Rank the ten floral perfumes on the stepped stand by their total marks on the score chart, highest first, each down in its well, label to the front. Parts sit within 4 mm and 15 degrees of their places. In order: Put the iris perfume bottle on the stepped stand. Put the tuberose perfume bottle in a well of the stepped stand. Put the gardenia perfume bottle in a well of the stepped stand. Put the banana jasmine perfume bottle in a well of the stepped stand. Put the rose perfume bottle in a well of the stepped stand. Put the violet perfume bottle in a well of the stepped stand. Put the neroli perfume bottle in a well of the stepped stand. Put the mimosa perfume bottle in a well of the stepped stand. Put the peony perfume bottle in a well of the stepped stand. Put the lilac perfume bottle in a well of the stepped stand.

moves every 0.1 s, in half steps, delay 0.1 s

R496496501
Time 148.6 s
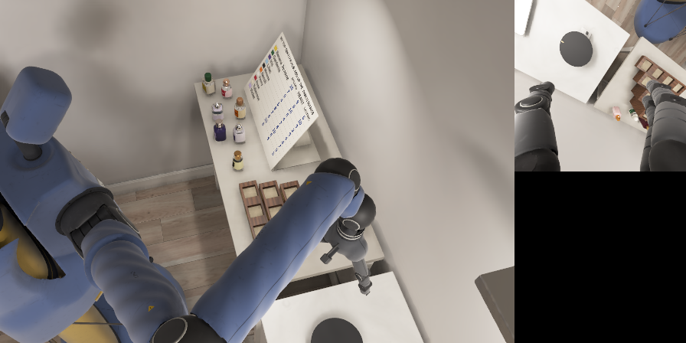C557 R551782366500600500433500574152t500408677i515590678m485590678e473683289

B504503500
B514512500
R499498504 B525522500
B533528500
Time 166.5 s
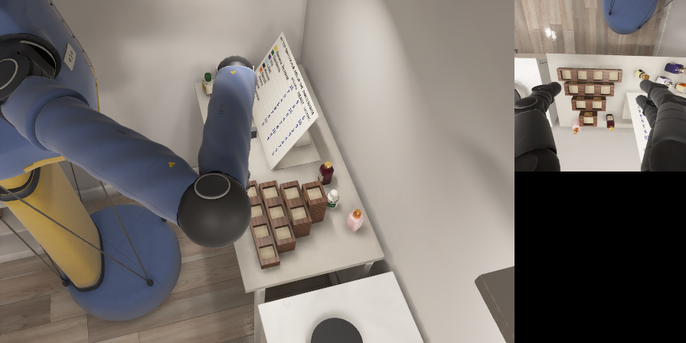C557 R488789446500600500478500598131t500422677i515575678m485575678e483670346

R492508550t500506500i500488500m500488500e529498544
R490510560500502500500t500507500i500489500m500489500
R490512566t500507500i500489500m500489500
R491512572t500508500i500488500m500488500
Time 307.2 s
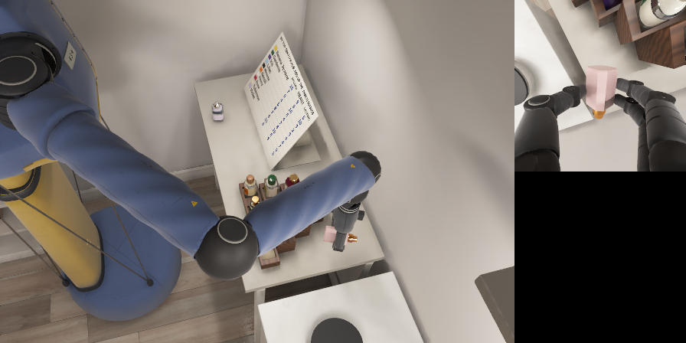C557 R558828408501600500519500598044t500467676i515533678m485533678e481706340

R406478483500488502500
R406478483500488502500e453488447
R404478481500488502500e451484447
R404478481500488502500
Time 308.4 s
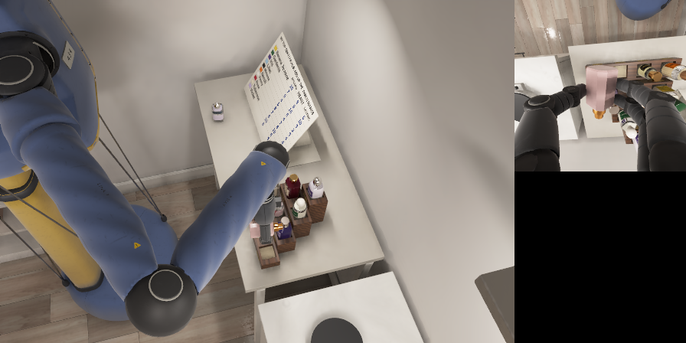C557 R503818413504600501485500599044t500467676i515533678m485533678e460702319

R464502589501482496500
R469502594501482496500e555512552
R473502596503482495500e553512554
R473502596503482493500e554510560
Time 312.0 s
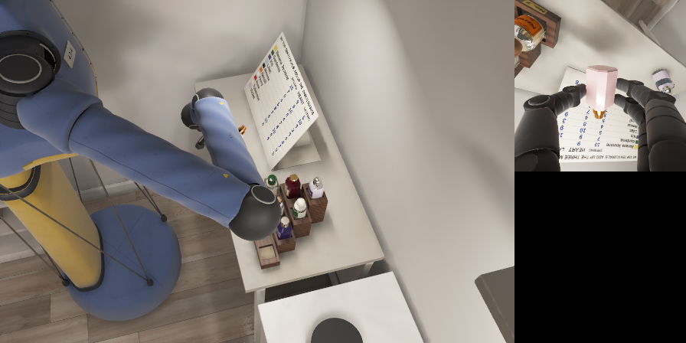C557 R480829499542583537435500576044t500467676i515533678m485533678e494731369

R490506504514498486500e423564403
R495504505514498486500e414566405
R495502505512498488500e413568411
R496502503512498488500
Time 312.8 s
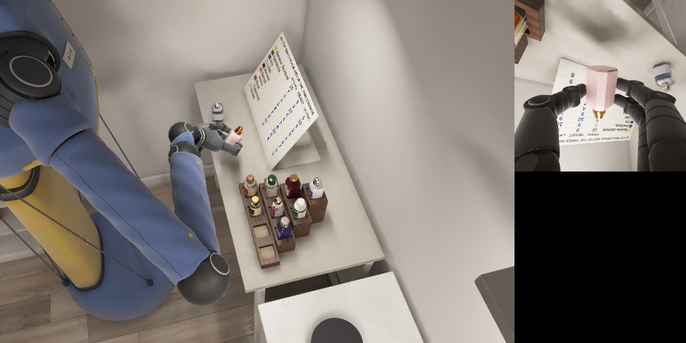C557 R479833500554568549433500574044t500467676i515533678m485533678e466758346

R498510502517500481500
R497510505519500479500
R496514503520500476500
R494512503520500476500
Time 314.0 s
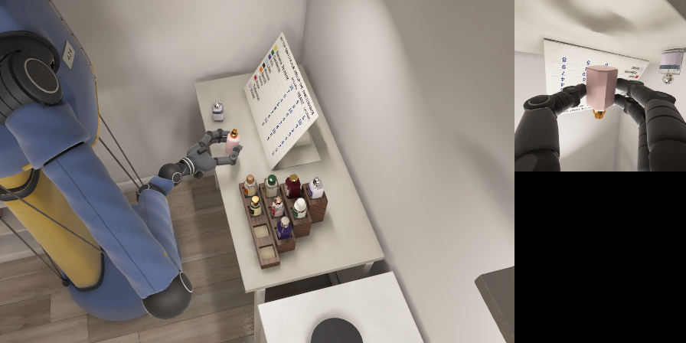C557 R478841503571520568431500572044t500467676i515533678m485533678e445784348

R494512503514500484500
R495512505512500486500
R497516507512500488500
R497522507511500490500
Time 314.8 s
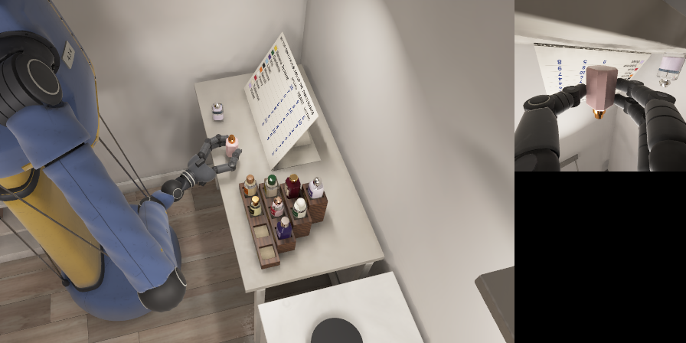C557 R477850504571500570430500571043t500467676i515533678m485533678e440794355

R498516500
R498512500
R498508502
R496504503
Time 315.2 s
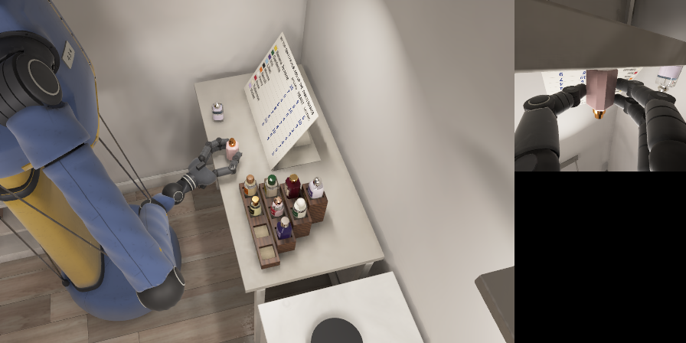C557 R477853504572501570430500572043t500467676i515533678m485533678e439795356

hold
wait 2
R498498502
R498502502
R498504500
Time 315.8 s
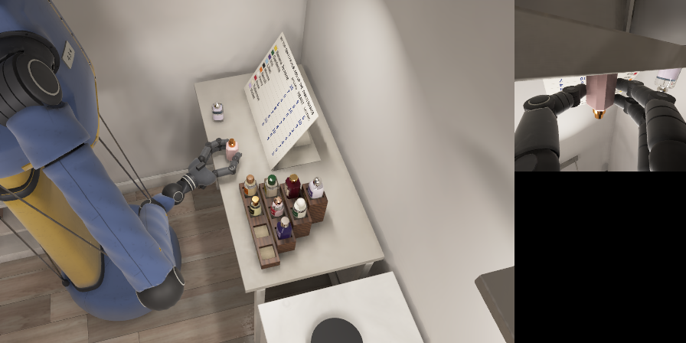C557 R477854504572501570430500572043t500467676i515533678m485533678e438795357

R498504500
R498502500
R498502502
R498502502
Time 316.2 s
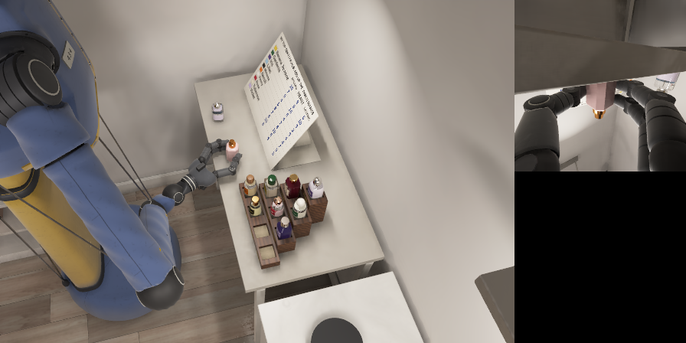C557 R477855504572501570430500572043t500467676i515533678m485533678e438796357

R496502501
R496502501
R498502500
R498502500
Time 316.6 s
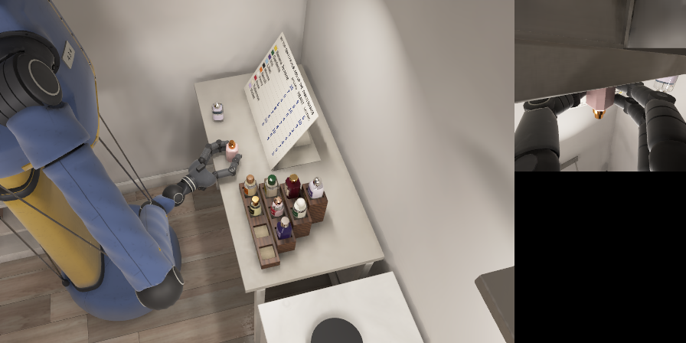C557 R477856504572501570430500572043t500467676i515533678m485533678e438796357

R498498500
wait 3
R498498502
hold
Rt500516496
Rt500508498i500493498m500494498
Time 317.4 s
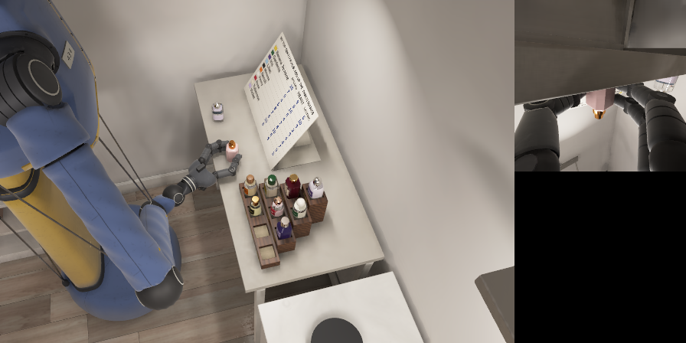C557 R477856504572501570430500572046t500466676i515534678m485534678e438796357

Rt500499500i500501500m500501500
Rt500498500i500502500m500502500
Rt500497500i500503500m500503500
Rt500497500i500504500m500504500
Rt500491500i500508500m500508500
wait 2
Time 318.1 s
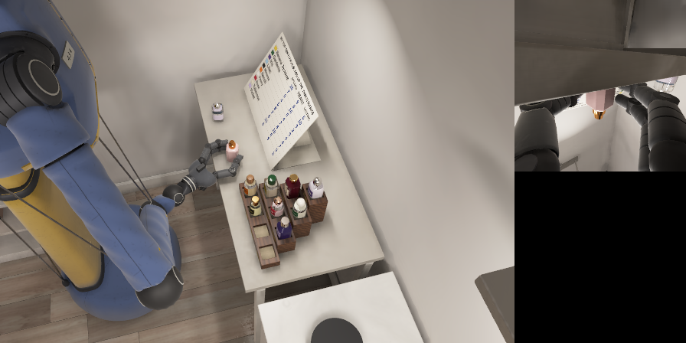C557 R477856504572501570430500572061t500458677i515541678m485541678e438796357

Rt500497500
hold
R498496500
R498492500
R498484500
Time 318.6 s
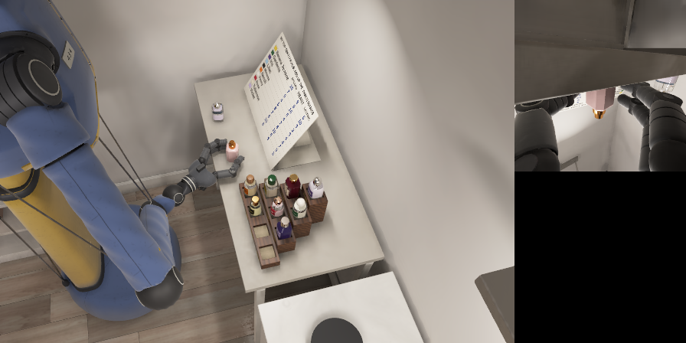C557 R477856504572501570430500572065t500455676i515543678m485543678e438796357

R498476500
R498466500
R498456500
R498446500
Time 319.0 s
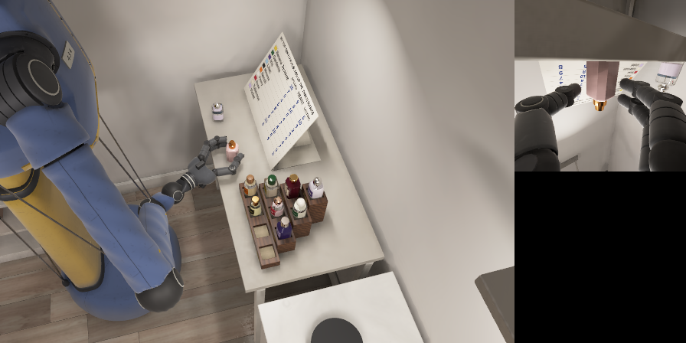C557 R477849503572501570430500572065t500455676i515543678m485543678e438794354

R500438500e517472479
R498436500496498503500e524462474
R498440502491496509500
R498454502488494514500
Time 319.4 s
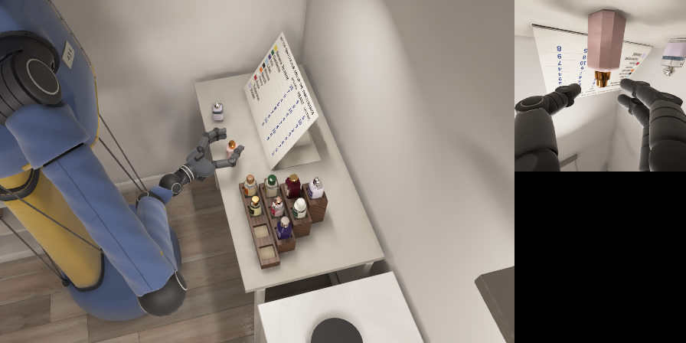C557 R477837503571506570429500571065t500455676i515543678m485543678e442787349

R498472502484492515500
R500484502481492517500
R498490502481492517500
R498490502481490517500
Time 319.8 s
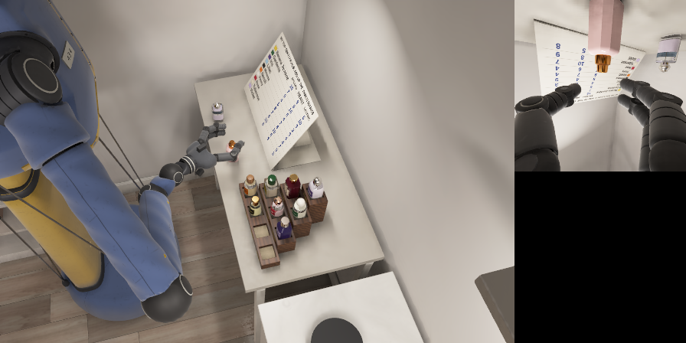C557 R477833504566523572426500567065t500455676i515543678m485543678e447777344

R498488502479490518500
R498488502479492518500e542436481
R499488504479492518500
R499490504479490518500
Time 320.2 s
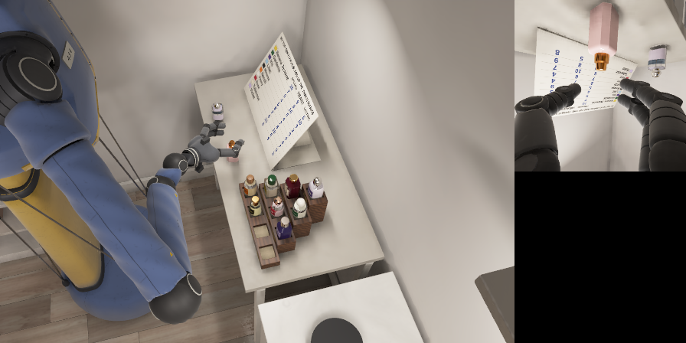C557 R477832504557541571422500563065t500455676i515543678m485543678e455766341

R498488502479490518500
R498488502477492518500
R501488504476492516500
R501490506476492516500
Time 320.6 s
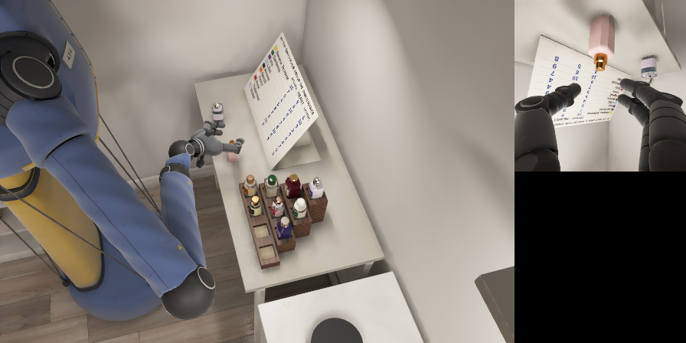C557 R477831504548558566419501558065t500455676i515543678m485543678e464754341

R501490504477490518500
R501490504477490518500
R501488504476492516500
R501488504474492516500e581418564
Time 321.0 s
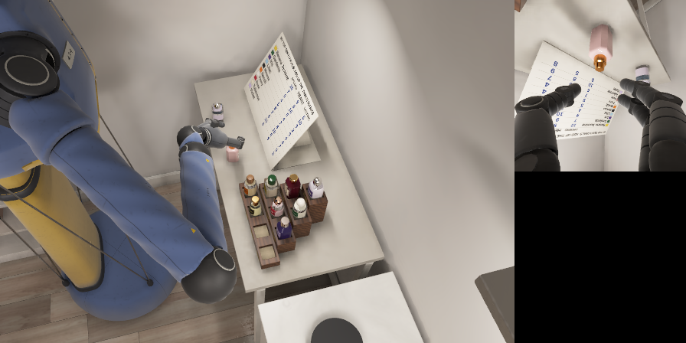C557 R477829504537572558416500554065t500455676i515543678m485543678e477740347

R501490504474492516500e583416576
R503490504472492517500e580420580
R501490504472492517500e571428586
R499490504472492517500
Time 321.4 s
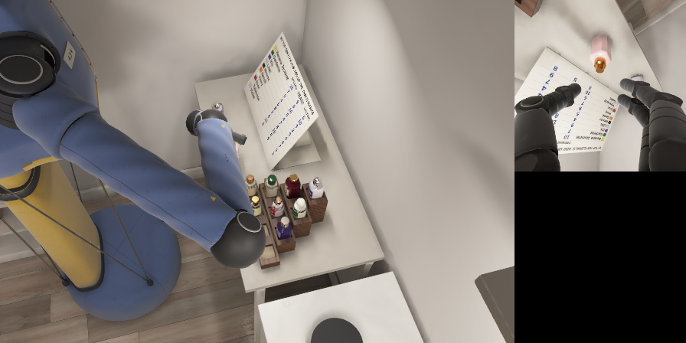C557 R478828504526584547412500548065t500455676i515543678m485543678e492726362

R499492506472494515500
R501492506472494515500
R499492506472492515500
R499492506472492513500
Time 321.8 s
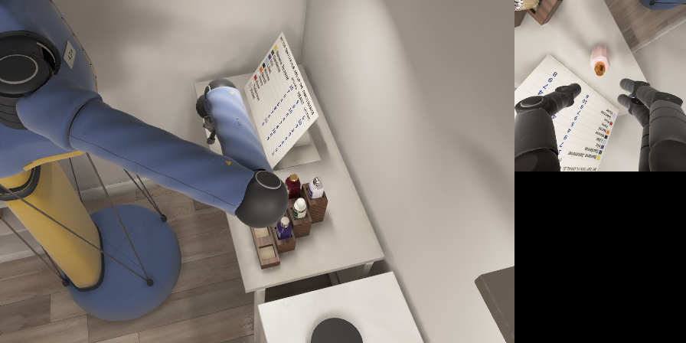C557 R478827505514594530410500543065t500455676i515543678m485543678e502715379

R499490508472494513500
R499492508472494513500
R497492507473494510500
R499494504475494510500
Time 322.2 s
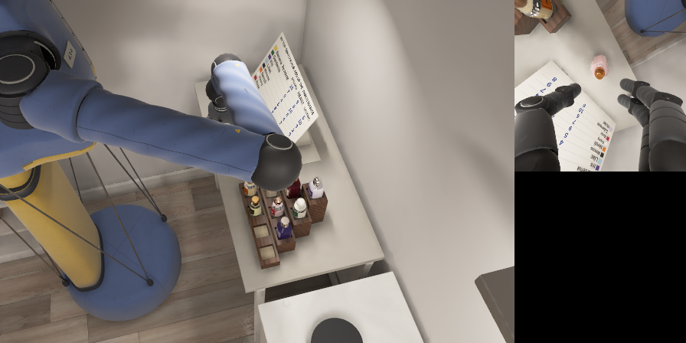C557 R478826505506599515408500539065t500455676i515543678m485543678e508707396

R499494504479494509500
R497492507483496507500e511470557
R495494505485496505500e511464555
R497494505488498504500e507464543
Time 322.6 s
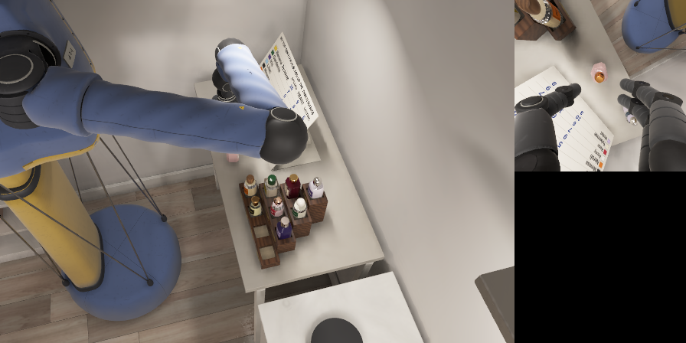C557 R478825505501600503407500535065t500455676i515543678m485543678e511701409

R496498503492498503500e504470528
hold
hold
hold
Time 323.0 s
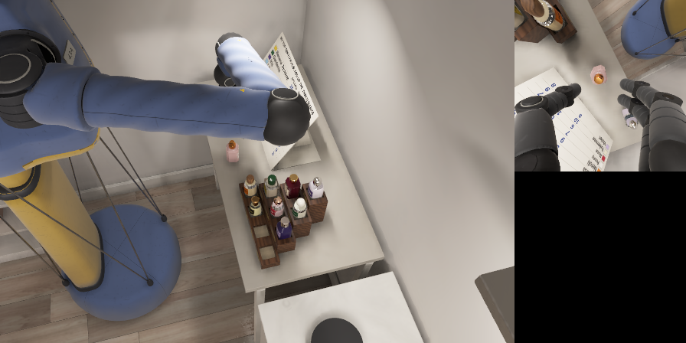C557 R478825505500600500406500535065t500455676i515543678m485543678e511697413

hold
Rt500501500i500499500m500499500
R498498502500498500500t500502500
R498498502500494500500t500508499i500494499m500494499
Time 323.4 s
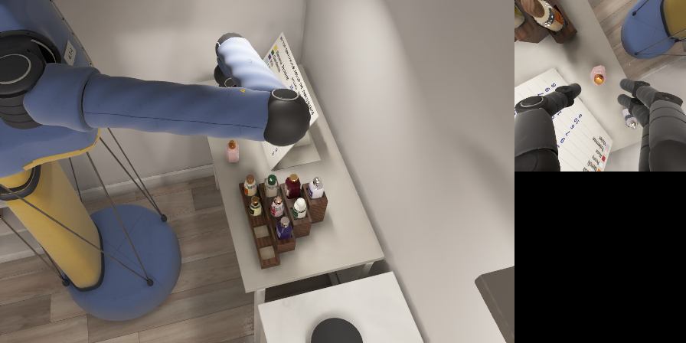C557 R478825505500600500406500534064t500456677i515543678m485543678e511697413

R498498502500490500500t500502500i500498500m500499500
R496500503500486500500t500508499i500493500m500493500
R496500501500480500500t500499501i500500501m500500501
R498500500500474500500e502494500
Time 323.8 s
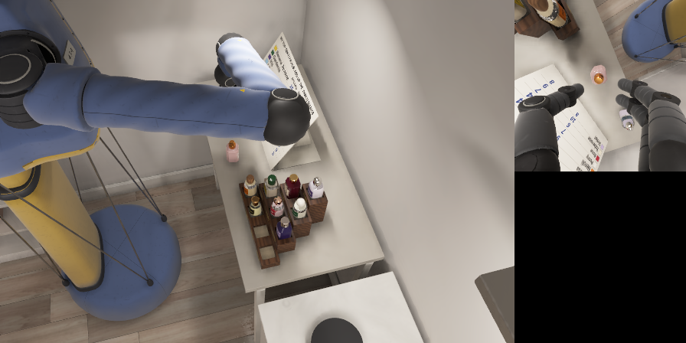C557 R478825505499600500403499524053t500462676i515537678m485538678e511697413

R498502502500468500500i500502500
R499502504500466500500
R499500504500464502500
R498500502500462502500
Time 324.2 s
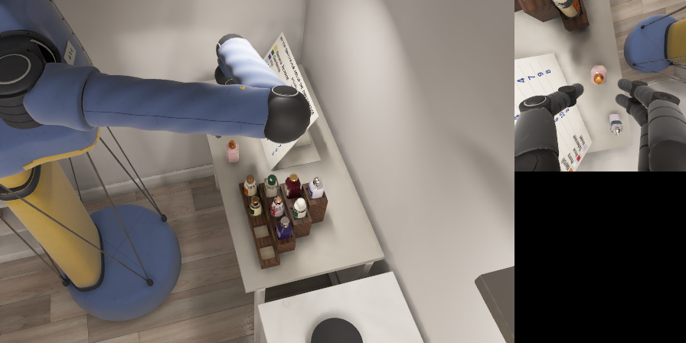C557 R478826506498600500400498496057t500459677i515539678m485539678e512695414

R498502502500462500500
R498502502500462500500e501490506
R498500502500464500500
R498500502500464500500
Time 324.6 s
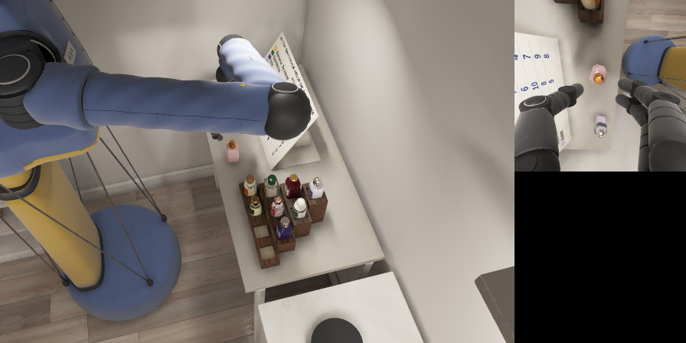C557 R478827506498600499405498468057t500459677i515539678m485539678e512693415

R496500503500462500500
R498500502498462500500
R498502502498462500500
R498502502500464502500
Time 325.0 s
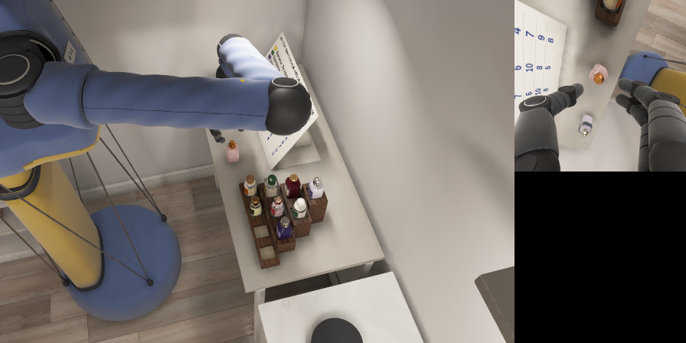C557 R478827506498600498418497443057t500459677i515539678m485539678e512692418

R498502502500464502500
R498502500498462500500e500492512
R496500503498462500500
R497500505500462500500
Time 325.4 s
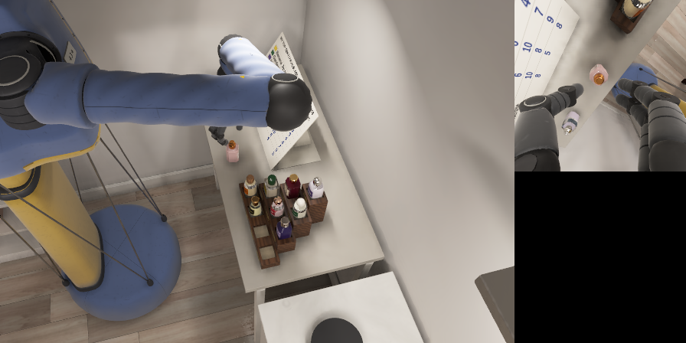C557 R478828506498600497434496425057t500459677i515539678m485539678e512691420

R498500502500464500500
R498502500498464500500
R498502502498462500500e500492514
R496502503500462500500
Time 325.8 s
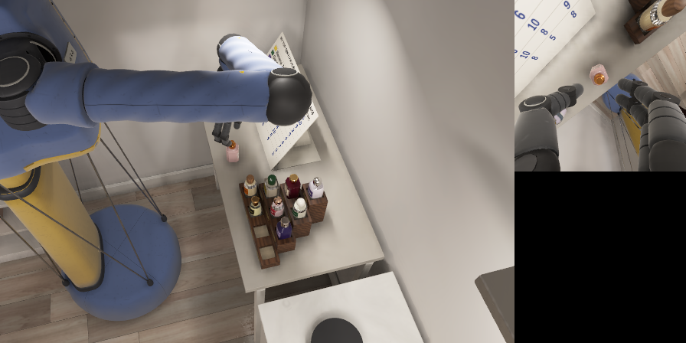C557 R478829506498600496458495409057t500459677i515539678m485539678e512689422

R496500503500466500500
R496502501498468500500
R498500502498468500500
R498504502500470500500e500492510
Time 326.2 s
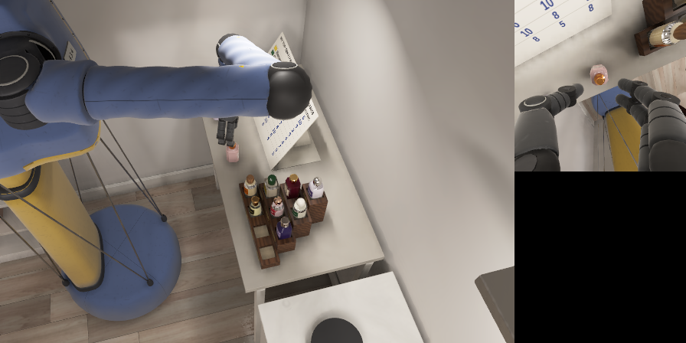C557 R478830506499600495482495402057t500459677i515539678m485539678e512688425

R498518502500474500500
R498532502500478500500
R496544503500486500500
R496544503
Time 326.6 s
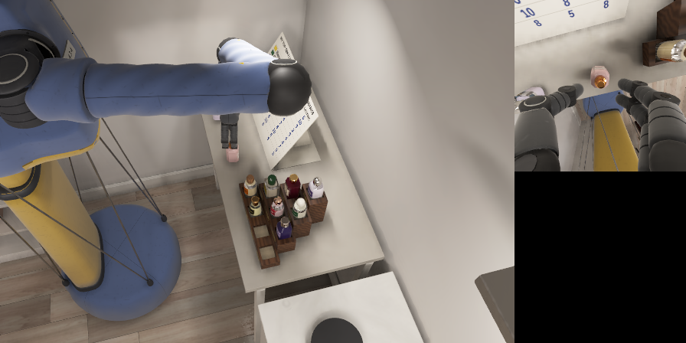C557 R478836507500600495498495400057t500459677i515539678m485539678e512691428

R494544503500498498500
R496540503
R496534501
R498528500
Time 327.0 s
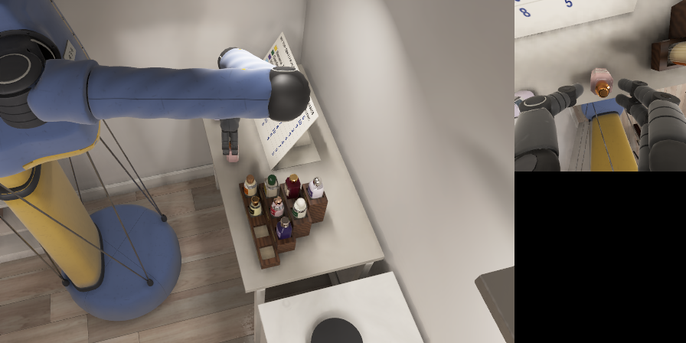C557 R478845507500600494499494400057t500459677i515539678m485539678e512698430

R498522500
R498518500
R498510502
R498506502
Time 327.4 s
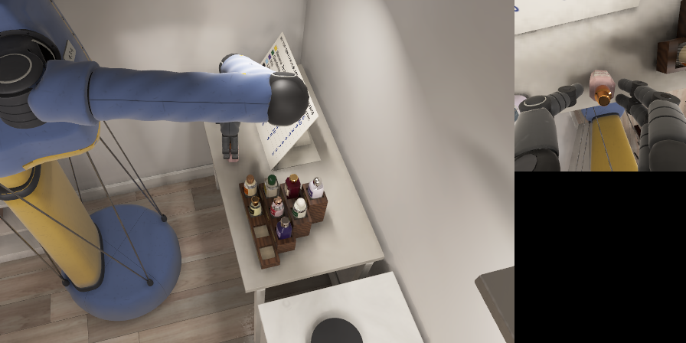C557 R478850507500600494499494400057t500459677i515539678m485539678e512702430

hold
hold
hold
R500496500t500509500i500492500m500491500
R502496498t500503500i500499500m500498500
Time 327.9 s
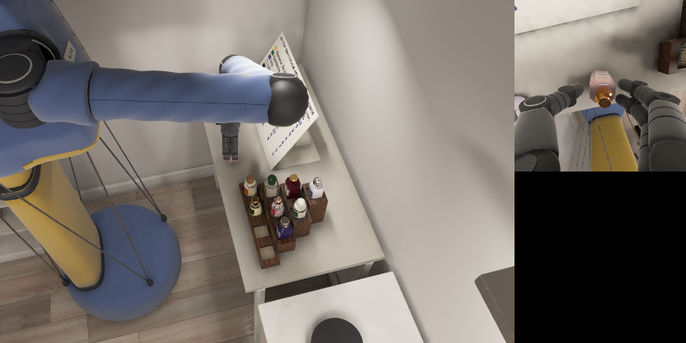C557 R478850507501600495499495400057t500459677i515539678m485539678e512702430

R502496498t500508498i500495499m500494499
Rt500506500i500495500m500495500
Rt500505500i500495500
Rt500503500i500496500m500496500
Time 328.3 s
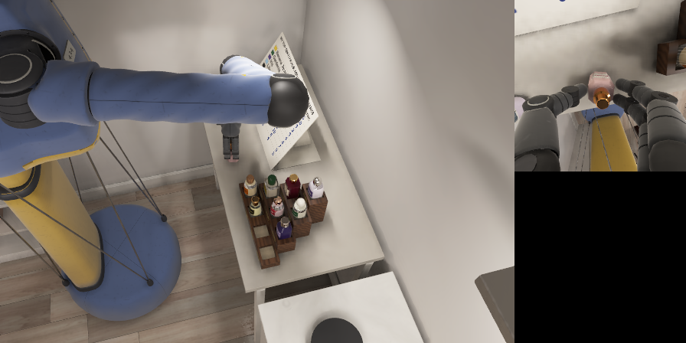C557 R479850506501600495499495400042t500468676i515533678m485533678e512702429

Ri500499500m500498500
Rt500508498i500495499m500494498
Rt500514496i500490498m500489497
Rt500516495i500488497m500487496
hold
Rt500516495i500488497m500487497
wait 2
R498492500500502500500
R498484500500504500500
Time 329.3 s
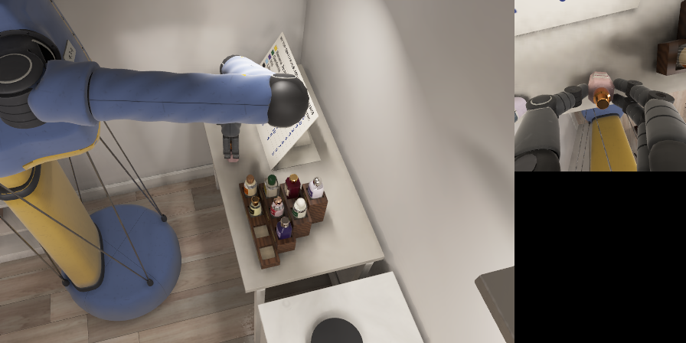C557 R479850506500600495499495400038t500470676i515531678m485531678e512701429

R498472500500506500500
R498462500500508500500
R498450500500510500500e500464490
R498442502500514500500
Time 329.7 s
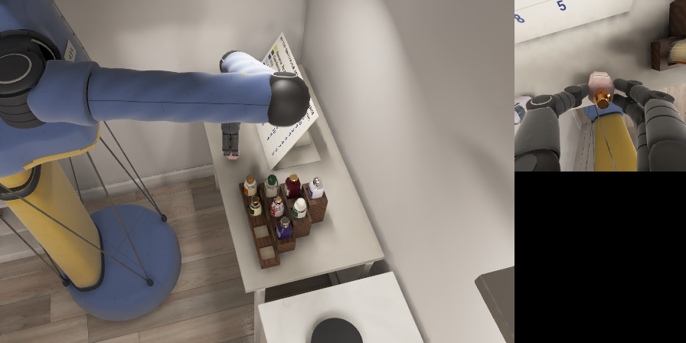C557 R479843506500600495493495400038t500470676i515531678m485531678e512696427

R498428502500518500500
R498418498498522500500
R499416494498526500500
R500424488498534500500
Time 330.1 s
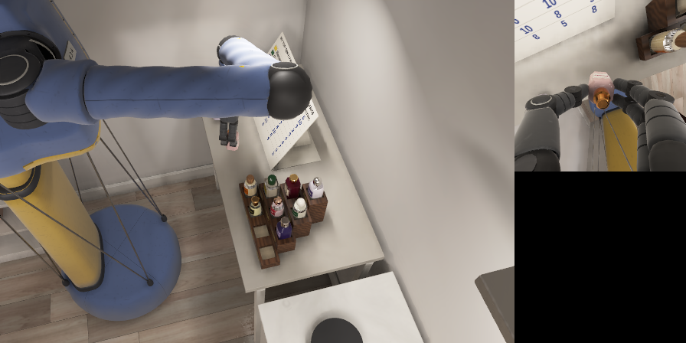C557 R479826505500600495477495403038t500470676i515531678m485531678e512686423

R501444482498538500500e496468464
R502468475500538500500e496482460
R503484471500538500500
R503492469498538500500
